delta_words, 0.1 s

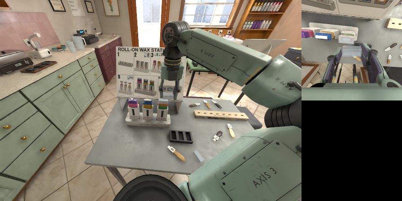R 85 293 391, 1 100 0, 100 -1 0, 51. Base. Camera 536, 0 65 76, 100 0 0

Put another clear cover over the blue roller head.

R left 49 up 8 away 10 cw 4 tipleft 1 close 9 B500500500
